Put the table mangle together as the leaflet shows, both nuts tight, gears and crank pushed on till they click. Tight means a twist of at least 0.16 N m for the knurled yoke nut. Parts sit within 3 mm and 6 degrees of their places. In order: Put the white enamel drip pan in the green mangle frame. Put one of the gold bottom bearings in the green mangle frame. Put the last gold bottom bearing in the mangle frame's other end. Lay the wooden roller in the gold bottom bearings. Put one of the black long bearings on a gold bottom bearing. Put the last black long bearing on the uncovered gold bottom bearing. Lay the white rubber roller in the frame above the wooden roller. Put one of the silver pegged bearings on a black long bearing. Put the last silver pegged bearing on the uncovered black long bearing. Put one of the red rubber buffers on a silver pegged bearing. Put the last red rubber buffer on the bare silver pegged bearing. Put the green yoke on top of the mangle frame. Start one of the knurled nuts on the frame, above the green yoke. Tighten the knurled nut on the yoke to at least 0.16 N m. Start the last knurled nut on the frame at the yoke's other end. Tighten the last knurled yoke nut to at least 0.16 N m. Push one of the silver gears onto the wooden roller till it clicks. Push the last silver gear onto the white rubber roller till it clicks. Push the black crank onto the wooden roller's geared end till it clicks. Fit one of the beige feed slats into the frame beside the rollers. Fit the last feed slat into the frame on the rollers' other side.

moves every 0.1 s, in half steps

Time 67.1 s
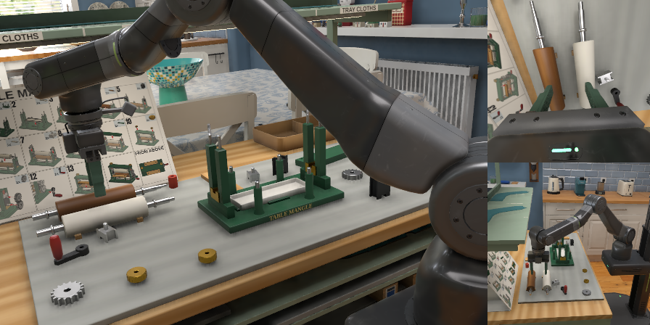C519 R423579464500600499544499410064e494488410

R475506543501492502500
R481504537501494502500
R488500526501494502500
R491500516
R496498508
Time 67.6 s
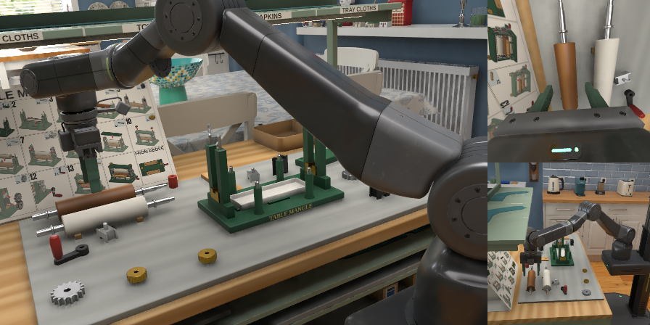C519 R419580471499600499549500413064e489498415

hold
R503498501500500500500
hold
R502498499
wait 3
R502496499
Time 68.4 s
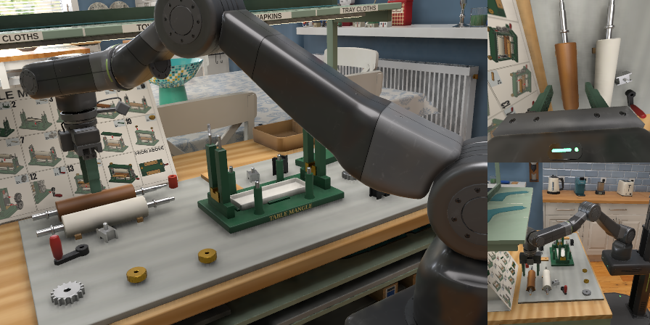C519 R419580472499600499548500413064e489499415

hold
hold
hold
R504502499
R502506499500500500503
R502514499
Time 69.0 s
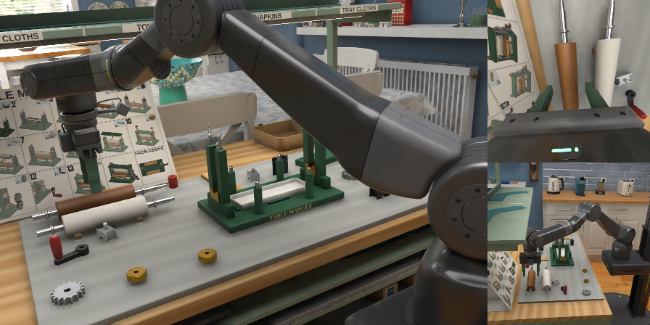C519 R419581472499600499548500413064e489499415

R504522499
R504526501
R503528501500500500497
R503528501
R502524499
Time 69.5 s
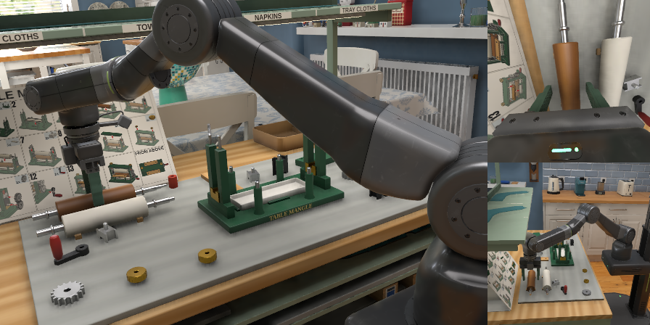C519 R419588472500600499548499413067e487502416

R502516499
R503508501
R504502501
R504500499
hold
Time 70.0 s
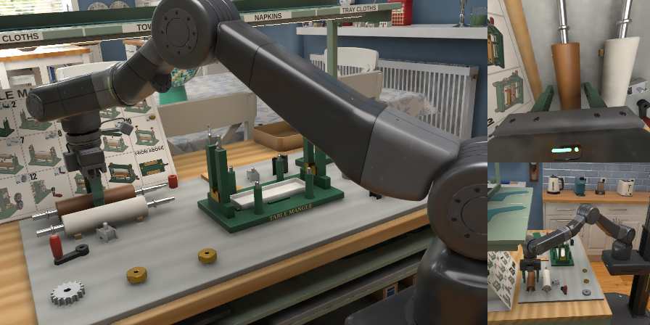C519 R419591472500600499548500413061e487503416

hold
R502498499500500500460
R502498499500500500460
R502498499500500500460
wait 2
R503496501501500502460
